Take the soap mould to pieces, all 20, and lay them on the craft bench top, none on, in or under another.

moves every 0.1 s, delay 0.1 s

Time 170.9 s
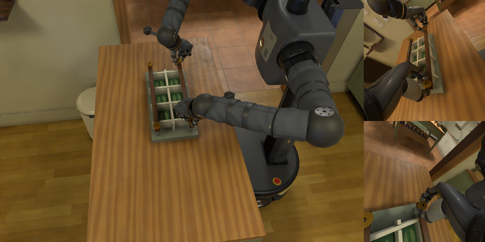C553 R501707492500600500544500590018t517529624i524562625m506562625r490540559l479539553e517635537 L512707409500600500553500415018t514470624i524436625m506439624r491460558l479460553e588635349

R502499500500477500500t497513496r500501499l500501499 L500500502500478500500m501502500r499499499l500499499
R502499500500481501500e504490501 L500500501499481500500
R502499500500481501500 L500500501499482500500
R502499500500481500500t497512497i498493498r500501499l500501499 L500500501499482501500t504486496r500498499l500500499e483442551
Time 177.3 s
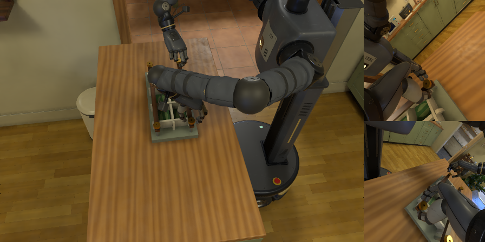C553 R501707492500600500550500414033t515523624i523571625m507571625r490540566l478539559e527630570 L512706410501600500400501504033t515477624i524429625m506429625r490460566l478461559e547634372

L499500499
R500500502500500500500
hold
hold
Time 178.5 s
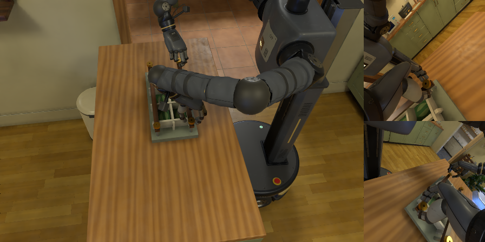C553 R501707491500600500552500415027t515526624i523568625m507567625r490540566l478539559e527630570 L512706409500600500400500502027t515474624i524433625m506432625r490460566l478461559e547634372

R500500500500486500500t500499500i500495500m500495500 L500500500500486500500i500505500m500505500
R500500499500479500500i500495500m500495500 L499500500500479500500t499496500i499500500m500505500
R500500500500465500500i500495500m500500499 L499501500500465500500t500499500i499502500m500501500
R500500501500452500500t500502500i500499500m500498499e484510463 L499501500500452500500t501495499i499504499m500503498r500500499
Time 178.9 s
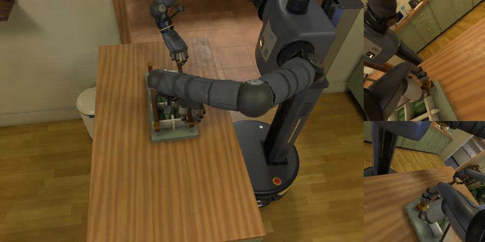C553 R501707491500600500569500428022t515526624i524562626m507563626r490540566l478539559e524632566 L512706409500600500402500480020t515471624i524436626m506436626r490460566l478461559e549635370

R499500500501447500500t500507499i500497499m500496499r500500499 L499500500501447500500t501491497i499508498m500505497r500500497l501500497
R500500500501446500500t501512497i499495498m499494498r500500497l501500497 L500500500501446500500t502488496i499509497m500507497e537501474
R500500501501446500500t500513496i499493497m499493497 L500499500500446501500t502489497m500505498r500500497
R500500500500446500500t500512497r500500497 L501499500500446501500t503488497i498510497m499505498r500500497l501499498
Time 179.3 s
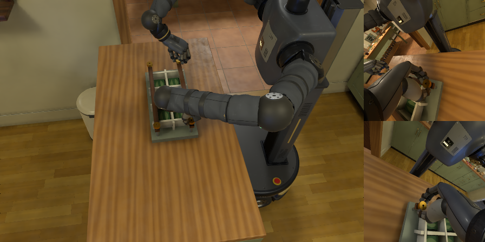C553 R501707491500600500600500497019t516527624i524562626m506562625r490540565l478539559e518637550 L512707409500600500445500417018t514470624i524436626m507438625r490460564l479461557e562636359

R500500500500446500500t500512497i499492498m500493498r500500497l501501498e500496471 L501499500500446501500r500500497l501499498
R500499500501446501500l501501498 L501500501500447500500t503489497i498508498m500503499r500500497l500499498
R500499500501450501500r500500497l500500498 L501500501501450500500t503487497i499509498r500500497l500500498
R500500500500455500500l500500498 L501500501501454501500i499508498l500500498e529486499
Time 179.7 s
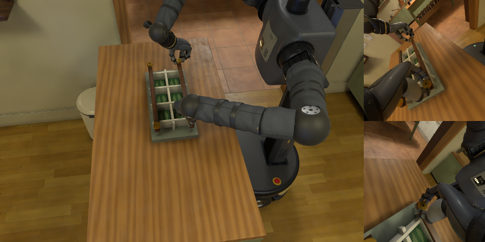C553 R501707492500600500569500572018t516528624i524561626m506561625r490540561l479540555e517636537 L512707409500600499524499403018t514471624i524437625m506439624r490460560l479460554e581638350

R500500500500462500500t499512497r500501497l500500498 L501500502500462500500r500499498l500499498
R500500500500472501500 L500500502500473500500t505487497
R500500500499479501500r500501498l500501498 L500500502499480500500
R500500500499481500500 L500500502499481500500t507486496i499506498r499499499l500499499
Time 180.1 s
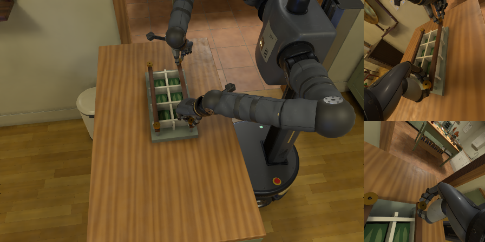C553 R501707492500600501519499598018t516528624i524561626m506561626r490541558l479540553e518633536 L512707409500600501573500432018t512472624i524439625m506439624r491459558l479459552e590628352

R500500500499481500500 L500500502499481500500e489449537
R501500499499482501500m500493497r500501499l500501499 L500500502499482500500e483444552
R501500499499484501500e503492502 L501500502500485499500t505485496m500501500r500499499e484457546
R501500500499487500500 L501500502500488499500e493483520
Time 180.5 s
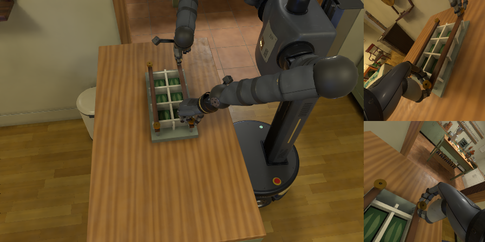C553 R501707492500600501490499600018t516529624i524562626m506561626r490541557l478541551e519631537 L512707409500600500590500455018t514472624i524438625m506440624r490458557l478458551e586607368

R501500499500490500500t499511497r499501499 L501500502500489500500e502505494
R501500500500490500500t498508498i498494498m500494498 L500499502499490500500
R501500500499490500500t499509498i498493498 L500499502499490500500t508485496m500503499r500499499
R501500500499490500500t499511497i498492497m500493497r500501500 L500500503499490500500
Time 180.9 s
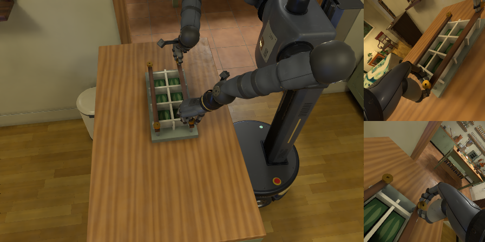C553 R500707492500600501473499596018t516529624i524562626m506561626r490542556l478542551e520629539 L512707409500600501596500472018t513472624i524438625m506439625r490458556l478458551e586605370

R501500499499490500500m500492496 L500500502499490500500
R501500499499490500500 L500499502499490500500
R501500500499490500500 L500499502499490500500
R501500500499489500500 L500500502500490500500
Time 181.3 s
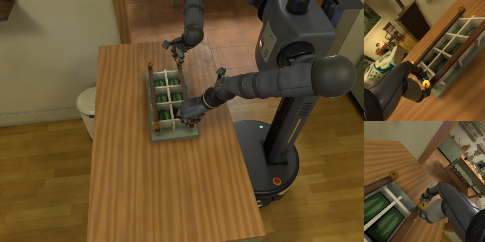C553 R500707492500600501458499591018t515529624i524562626m506562625r490543556l478542551e521628540 L512707409500600500599500487018t514472624i524438625m506439625r490457556l478458551e586610365

R502500500499485500500 L500500502500486500500
R502500500499471500500 L499499503499471500500e479504503
R501500500499456500500 L499500503499456500500e463510505
R501500500499448499500 L499500503499448500500e453516507
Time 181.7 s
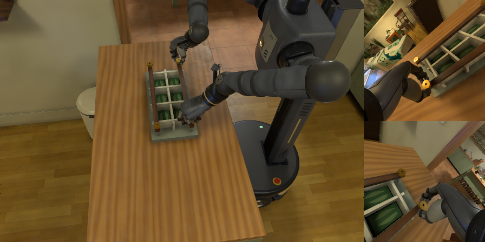C553 R500707491500600501434499575018t515529624i524562626m506562625r490543556l478542551e521627545 L512707409501600501599499516018t515472624i524438625m506439625r490457556l478458551e582613364

R502500500499445499500 L498500502499446500500e448518513
R502500500499445500500 L498500502499446500500e449517519
R502500500499446500500e517508553 L498499502499446500500e455509526
R502500500499448499500 L497499502499449499500
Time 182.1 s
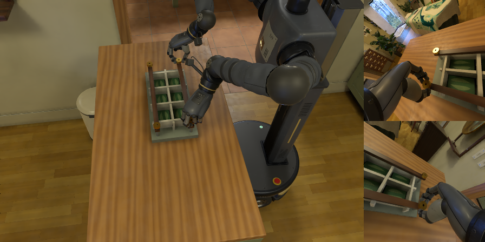C553 R500707491500600501400500504018t515529624i524562626m506562625r490543556l478542551e526627565 L513707409500600501556499583018t515471624i524437625m506439625r490457556l478458551e563620368

R502500501499451499500e519507538 L497500502499452499500
R501498501499466500500t502511498 L497498502499467499500
R501495500 L497495501499487500500
R502495501 L497495500500497500500t506486496i498509497
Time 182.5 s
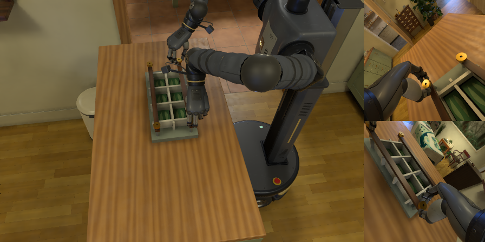C553 R500707491500600501420500440018t514529624i524562625m507562625r490543556l478542551e533630580 L513706409500600500493500600018t515470624i524436626m506438625r490457556l478458551e551620378

L497496501500500500500
R501500501499500499500t501510498i499494499m500494498
R500500499t501509498i499496499 L500500500t501490497m500500501
R500500499 Lt499491498i499509498
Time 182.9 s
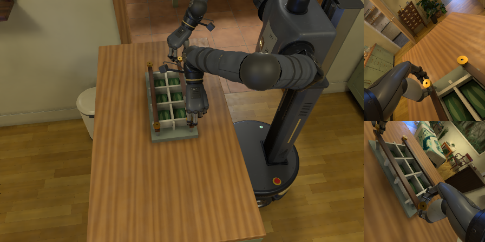C553 R501705492500600500421500439018t515527625i524560625m507561625r490543556l478542551e534630582 L512705410500600500490499600018t519470624i524435626m506439625r490457556l478458551e551620379

R499495500e503494499 L501494499
R498487501 L500488498t499491498
R492488504500506500500 L496488494500508500500m500501499
R484494509500515500500 L492493489500519500500e513502485
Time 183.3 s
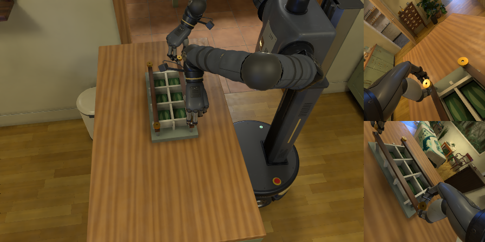C553 R500703492500600500421500439019t515527625i524561626m507561625r490543556l478542551e535627582 L512703409500600500490500600019t517471624i525436626m506438626r490457556l478458551e552619378

R476502512500524500500 L489501484500530500500e518508476
R471509514500531500500 L486507480500538500500e525513469
R470513515501534500500t502511497i499495498 L487511479500542500500t502489497i498509497m500502499e531519465
R472515516501535501500t502512496i499494498 L489514481500544501500t502487497m500503499
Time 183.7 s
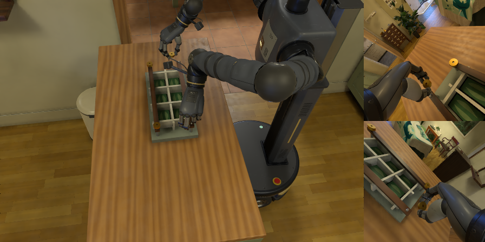C553 R491703497501600499405501469019t515527625i524561626m507561625r490543556l478542551e533627579 L507702403500600500532499595018t516471624i525436626m506438625r490457556l478458551e560622368

R472516516500535501500t502514496m499493497 L489516484500544501500t502487496i498510497
R471516515500535500500 L490517485500544501500
R472517514501535500500t501513497 L491519486500544501500
R474519513501535501500i499493498e483512470 L492523487500544501500
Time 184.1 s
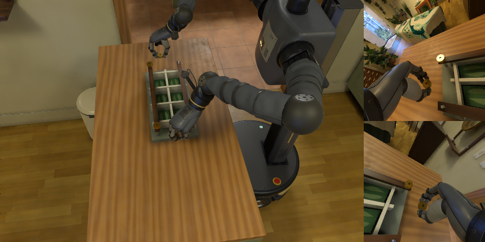C553 R478710504501600499403501522018t516528624i524561625m506561625r490543556l478542551e526630569 L502709395501600500584499554018t516470624i524436626m506438625r490457556l478458551e577634353

R478519512501531501500e486512473 L495522490500539501500
R483517509500526500500e488513478 L498518493500532501500
R490512506500516500500t500512497i499494498 L499511497500520501500
R497505503500506500500t500509498i499495499m500495499 L499504500500508501500
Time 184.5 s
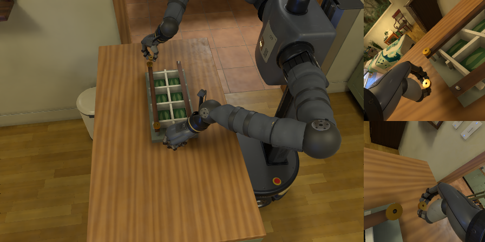C553 R468718509500600500424500565018t516528624i524561625m506561625r490543556l478542551e520635558 L500718390500600500600500498018t516470624i524436626m506438625r490457556l478458551e588645347

Lt501488497
Rm500495498 Lt501492498i498509497m500501500
hold
hold
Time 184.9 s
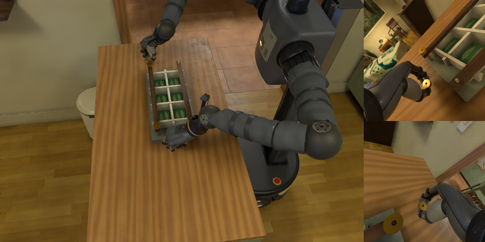C553 R467720510500600500428500569018t515527624i524561626m506561626r490543556l478542551e519637557 L499720390500600499600500491018t516470624i524436626m506438625r490457556l478458551e588646346

L500500500t501491498i499508498
R499499500 L501501499
hold
hold
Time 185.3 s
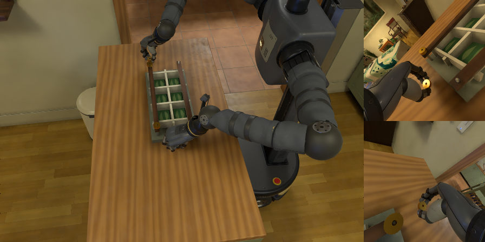C553 R467719509500600500427500569018t515527624i524561626m506561625r490543556l478542551e519636557 L500720390500600500600500491018t515471624i524436626m506438626r490457556l478458551e589646346

hold
hold
R501510499 L500508501
R501518498 L500516502501500499500
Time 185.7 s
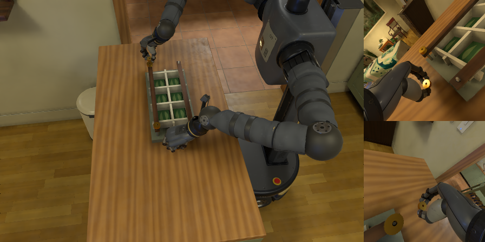C553 R467720509500600500427500569018t515527624i524561626m506561625r490543556l478542551e519636557 L500720390499600500600501491018t515471624i524436626m506438626r490457556l478458551e589647346

R500517499 L499515501
R499511501 L499509499500500500500
R500505501 L500504500
hold
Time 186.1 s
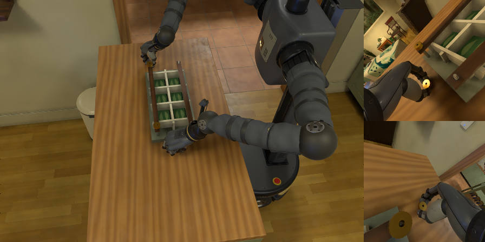C553 R466726509500600500427500569018t515527624i524560626m506561625r490543556l478542551e518640555 L499726390500600500600500491018t515471624i524436626m506438626r490457556l478458551e586647347

hold
hold
Rt500505499i499498499m500498499 Lt501495499i499504499m500501500
R500500500t501500500i500501500m500499500 L500499499t500499500i500499500m500500501
R500499500t500498500i500502500m500501500 L500498499t500501500i500498500m500498500
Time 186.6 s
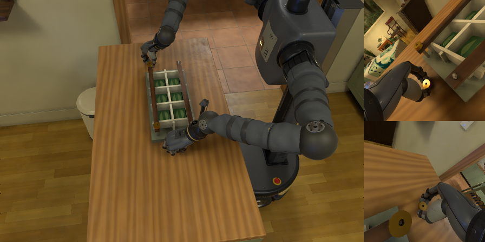C553 R467726509500600500427500569018t515527624i524560626m506561625r490543556l478542551e518640555 L499726390500600500600500491018t515471624i524436626m506438626r490457556l478458551e586647347

R500497500t500497500i500503500m500503500 L500496499t500503500i500497500m500497500
R500490500t500497500i500504500m500504500 L500489500t500504500i500497500m500496499
R500482500500501500500t500494500i500509500m500509500r500499502l500499501 L500482500500502500500t500506500i500494500m500492500r500501502l500501501e508502498
R500479499500509500500t500498500m500507500r500497504l501497503 L500479501500511500500t500503500r500504503l500500503e509502498
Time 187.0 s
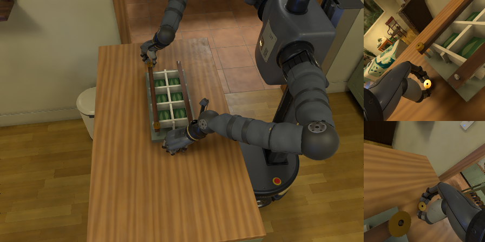C553 R467724509500600500427500569025t515524625i524564626m506564625r490543556l478542551e518639556 L499724390500600500600500491025t515474624i524433626m506435626r490457556l478458551e587646346

R501478497500518500500r500499505l500499504 L499478502500521500500t500502500i499498500m500496500r500501505l500501504
R500479494501523500500t500502500i500501500r500499503l501499503 L496478503500528500500i499500499r500501504l501503504
R500481492501525500500r500501504l501499505 L495479504500532500500r500499505l501502505e496498501
R501482490500526500500 L493479506500534500500e487499503
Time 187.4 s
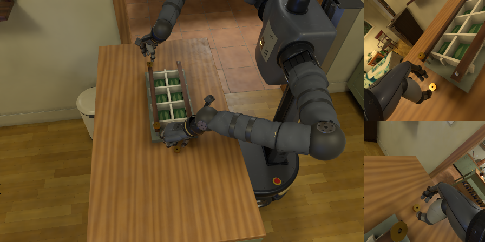C553 R467715508500600500445500584034t515522625i524571626m506570625r490541561l478540555e518636551 L499714391500600500593500463033t515477624i524429626m506429626r490459560l478460555e590646346

R502480487500529500500r500500503l500500504 L489479509500536500500r500499503e475494507
R503479484500531500500r500500502l500500502 L485478512500539500500r500500502l500500502e466490511
R503481480500533500500 L482481515500542500500l500500501
R502484476500534500500r500499501 L480484517501544500500r500501501
